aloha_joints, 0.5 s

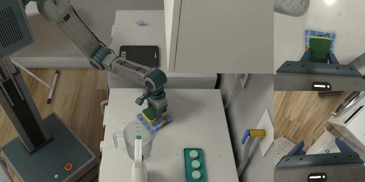R joints 48 0 68 0 -115 0, 724 -240 179, 0 0 -100, 0 100 0, 110. L joints 23 19 87 19 -109 81, 586 389 58, 0 0 -100, -99 14 0, 53. Torso joints 865. Camera 1110 -179 1102, -48 43 -76, 69 73 -2
[0.395, 0.336, 1.517, 0.325, -1.911, 1.412, 0.48, 0.832, 0.000, 1.185, -0.001, -2.015, -0.001, 1.00, 0.865]

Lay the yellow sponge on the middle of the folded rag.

[0.385, 0.329, 1.488, 0.316, -1.871, 1.402, 0.47, 0.833, -0.001, 1.183, -0.002, -2.015, -0.001, 1.00, 0.865]
